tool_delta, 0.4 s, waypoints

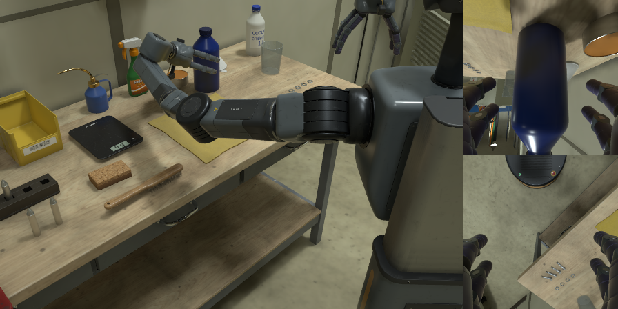R 414 534 1299, 0 100 0, -100 0 2, 151, tips 22 -87 176, 22 87 176, -22 87 176, -22 -87 176. L -119 717 1595, 48 50 72, -83 0 56, 131, tips 22 75 176, 22 -75 176, -22 -75 176, -22 75 176. Camera 1755, 1 59 81, 100 -1 0

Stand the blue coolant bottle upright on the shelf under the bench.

R500500500 L500500551499500499497t500499500i500502500m500502500r500498500
